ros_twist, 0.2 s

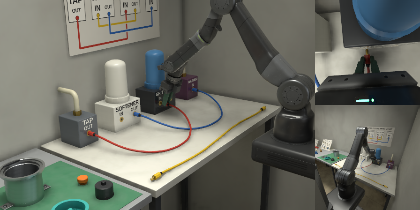R 672 42 62, 34 2 -94, 6 -100 1, 16. Camera -518 1388 640, 65 -70 -31, -74 -67 -3

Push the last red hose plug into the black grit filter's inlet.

twist: {linear: {x: 0.024, y: 0.002, z: -0.010}, angular: {x: 0.00, y: 0.00, z: 0.00}}
gripper: {position: 0.000}
